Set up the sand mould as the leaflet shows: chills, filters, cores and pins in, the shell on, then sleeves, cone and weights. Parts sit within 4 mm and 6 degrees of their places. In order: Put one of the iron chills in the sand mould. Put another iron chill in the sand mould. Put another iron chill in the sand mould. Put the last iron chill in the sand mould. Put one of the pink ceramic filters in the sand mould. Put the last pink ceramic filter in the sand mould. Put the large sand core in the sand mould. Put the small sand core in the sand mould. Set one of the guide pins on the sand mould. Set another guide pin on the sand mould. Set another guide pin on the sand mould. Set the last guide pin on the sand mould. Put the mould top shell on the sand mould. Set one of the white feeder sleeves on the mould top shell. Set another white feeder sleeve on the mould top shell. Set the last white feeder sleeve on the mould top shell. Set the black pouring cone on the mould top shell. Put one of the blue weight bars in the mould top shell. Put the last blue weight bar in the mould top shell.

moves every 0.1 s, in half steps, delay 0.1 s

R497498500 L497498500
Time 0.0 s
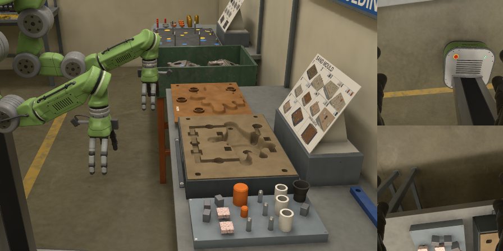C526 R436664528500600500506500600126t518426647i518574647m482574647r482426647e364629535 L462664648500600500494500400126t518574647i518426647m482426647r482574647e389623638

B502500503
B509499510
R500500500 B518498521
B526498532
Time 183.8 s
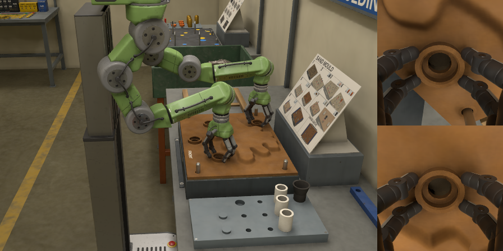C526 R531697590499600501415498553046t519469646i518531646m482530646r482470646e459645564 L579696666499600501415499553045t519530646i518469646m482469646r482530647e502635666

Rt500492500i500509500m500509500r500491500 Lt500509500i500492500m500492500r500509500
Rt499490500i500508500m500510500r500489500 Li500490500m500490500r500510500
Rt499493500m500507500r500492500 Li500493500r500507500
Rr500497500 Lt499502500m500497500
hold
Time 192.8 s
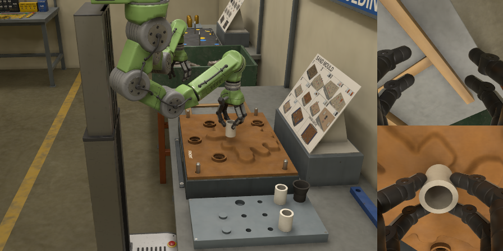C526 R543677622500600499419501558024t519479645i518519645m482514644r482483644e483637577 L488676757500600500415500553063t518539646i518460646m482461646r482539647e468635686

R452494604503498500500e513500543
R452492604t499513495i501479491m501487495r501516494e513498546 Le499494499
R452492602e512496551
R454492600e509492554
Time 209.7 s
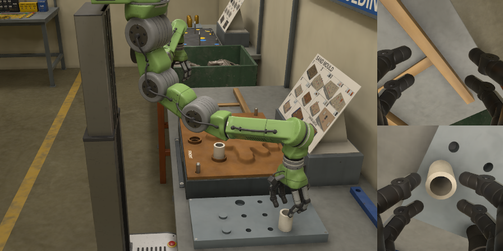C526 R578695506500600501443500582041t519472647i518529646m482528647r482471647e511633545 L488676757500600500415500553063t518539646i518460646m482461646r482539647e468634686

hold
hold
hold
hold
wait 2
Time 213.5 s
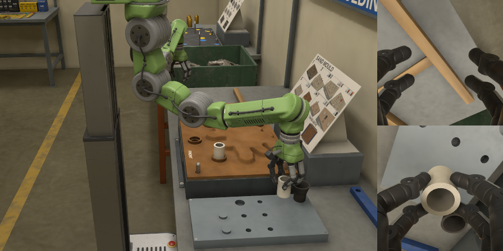C526 R578682529501600500444500583020t519483646i518519646m482518646r482483646e506634556 L488676757500600500415500553063t518539646i518460646m482461646r482539647e468634686

R497492612
R497492612
R497492612
R497492612
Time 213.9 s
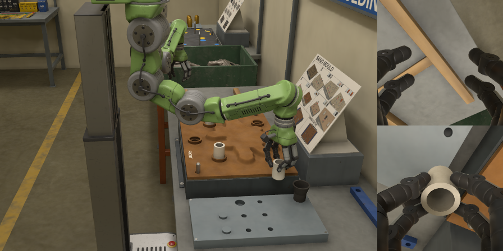C526 R578680553501600500444500583020t519483646i518519646m482518646r482483646e503635564 L488676757500600500415500553063t518539646i518460646m482461646r482539647e468634686

R499492610
R499492610
R497492612
R498492609
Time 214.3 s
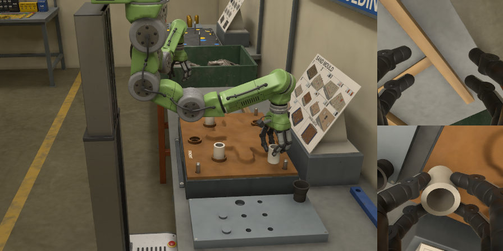C526 R578679573500600500444500583020t519483646i518519646m482518646r482483646e504636570 L488676757500600500415500553063t518539646i518460646m482461646r482539647e468634686

R498492609
R498492609
R498492609
R499490610500498500500
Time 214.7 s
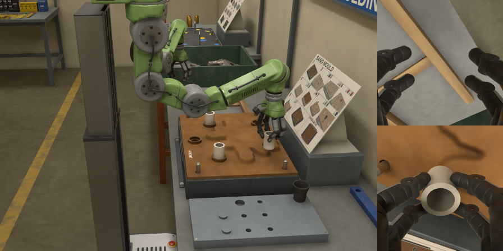C526 R578678600500600500444500583020t519483646i518519646m482518646r482483646e507635580 L488676757500600500415500553063t518539646i518460646m482461646r482539647e468634686

R499490610
R499490608
R499492608
R498490609
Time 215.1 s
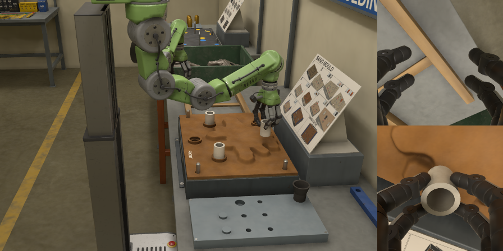C526 R579676620500600499443501582020t519483646i518519646m482518646r482483646e511633588 L488676758500600500415500553063t518539646i518460646m482461646r482539647e468634686

R498490609
R498490609
R499492608
R500492606
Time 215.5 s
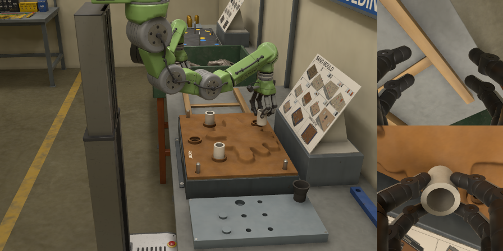C526 R578675644500600499443501582020t519483646i518519646m482518646r482483646e517628601 L488676758500600500415500553063t518539646i518460646m482461646r482539647e468634686

R499498599
R497514573
R497532544
R499540517i501476490m501476490r501522491
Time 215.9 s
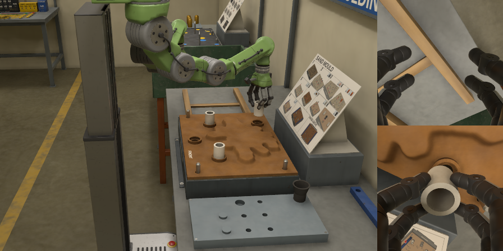C526 R578676664500600499443501582020t519483646i518519646m482518646r482483646e521620614 L488676758500600500415500553063t518539646i518460646m482461646r482539647e468634685

R501534501i501476490m501476490r501522491
R500522494i501476489m501476489r501522490
Ri501476489m501476489r501522490
Ri501476490m501476490r501522491
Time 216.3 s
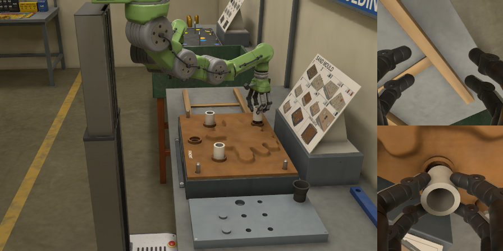C526 R579683667500600499443500582020t519483646i518519646m482518646r482483646e521620615 L488676757500600500415500553063t518539646i518460646m482461646r482539647e468634685

Ri501476490m501476490r501522491
Ri501476490m501476490r501522491
Ri501476490m501476490r501522490
R499496496i501476490m501477490r501522490
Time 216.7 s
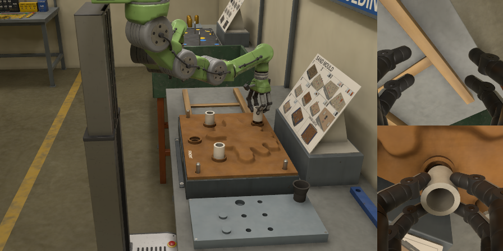C526 R579683667500600500443500582020t519483646i518519646m482518646r482483646e521620615 L488676758500600500415500553063t518539646i518460646m482461646r482539647e468634685

R497496494i502476490m502477490r502522490
Ri502476490m502476490r502522490
Ri502476490m502476490r502522491
Ri502476490m502476490r502522491
Ri502476490m502477490r502522490
R499500496i502476490m502477490r502522490
R499504493501500501500i502476490m502477490r502522490
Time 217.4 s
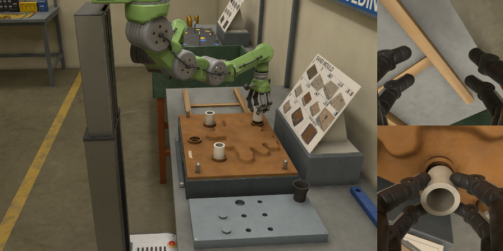C526 R579683667500600500443500582020t519483646i518519646m482518646r482483646e521621614 L488676758500600500415500553063t518539646i518460646m482461646r482539647e468634685

R499508493i502476490m502476490r502522490
R497508494i502476490m502476490r502522491
R497508497500500500500i502476490m502477490r502522491
R497510497t498516494i502476490m502477490r502522490
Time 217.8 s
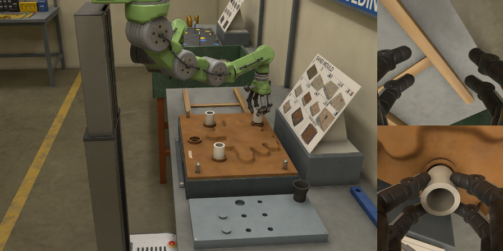C526 R579684666499600500443499582020t519483646i518519646m482518646r482483646e521621614 L488676757500600500415500553063t518539646i518460646m482461646r482539647e468634685

R499510499i502476490m502477490r502522490
R497510497i502476489m502477490r502522490
Rt499517493i502477490m502477490r502522490
R497500497i502477490m502477490r502522490
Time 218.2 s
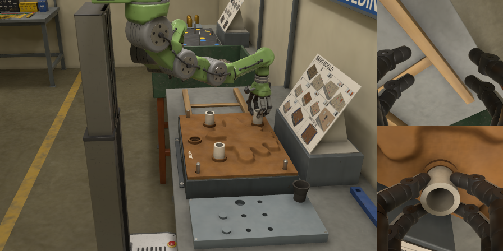C526 R579687666499600500443499582021t519482646i518519646m482518646r482483646e522621614 L488676758500600500415500553063t518539646i518460646m482461646r482539647e468634685

Ri502477490m502477490r502522490
Ri502477490m502477490r502522490
Rt499513495i502482493m502482493r502517493
R499500499t500504499i501494498m501494498r501506498
R499502499t500499500i500501500m500501500r500499500
Rt500499500i500501500m500501500r500499500
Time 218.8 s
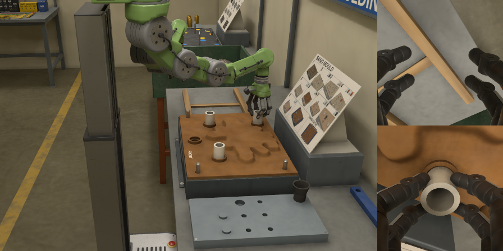C526 R579687666499600500443499582022t519482647i518520646m482519646r482482646e522621614 L488676758500600500415500553063t518539646i518460646m482461646r482539647e468634685

Rt500498500i500501500m500501500r500499500
R497498497t500498500i500502500m500502500r500498500
Rt499494500i500505500m500505500r500494500
Rt499491500i500509500m500509500r500491500
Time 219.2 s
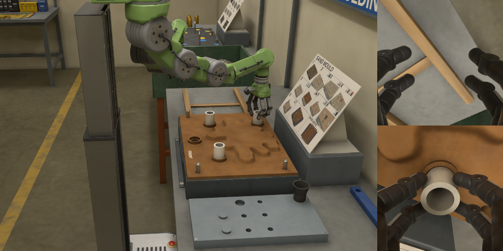C526 R579688666499600500443499582028t519479647i518522647m482521646r482479646e522621614 L488676758500600500415500553063t518539646i518460646m482461646r482539647e468634685

Rt499493500i500507500
R497494497t500499500i500501500m500502500r500498500
R497468497t500496500i500504500m500504500r500495500
R499440493t500491500i500509500m500509500r500491500
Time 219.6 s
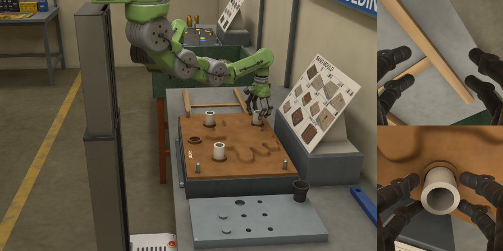C526 R579687666499600500443499582041t518472647i518529647m482528646r482472647e521622614 L488676758500600500415500553063t518539646i518460646m482461646r482539647e468634685

R506444459m500510500r500490500
R511468418t500494500m500507500
R514492392r500497500
R517502386
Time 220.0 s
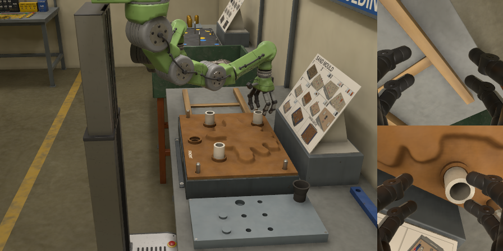C526 R581678653500600501443499582059t518462647i518537647m482538646r482462647e520626606 L488676758500600500415500553063t518539646i518460646m482461646r482539647e468634685

R518506385
R517508386
R517508386
R517510386
